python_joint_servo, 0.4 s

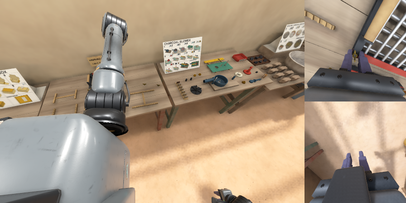R joints 58 10 -80 42 -68 -23 114, 554 -130 771, 0 0 -100, 0 -100 0, 24. L joints -13 107 -105 96 28 12 -154, -82 678 877, 0 0 -100, -91 -42 0, 21. Torso joints 489. Base. Head 85 58. Camera 166 69 1608, 5 53 -85, 100 -9 0
right.servo_j([1.021, 0.180, -1.388, 0.735, -1.193, -0.408, 1.996])
right.gripper.move(0.024)
left.servo_j([-0.225, 1.864, -1.836, 1.667, 0.492, 0.203, -2.691])
left.gripper.move(0.021)
torso.move(0.489)
base.move(0.000, 0.000, 0.000)
head.move(1.482, 1.011)

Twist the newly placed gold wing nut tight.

right.servo_j([1.021, 0.182, -1.387, 0.740, -1.196, -0.409, 1.999])
left.servo_j([-0.201, 1.870, -1.853, 1.671, 0.484, 0.208, -2.672])
left.gripper.move(0.045)
torso.move(0.488)
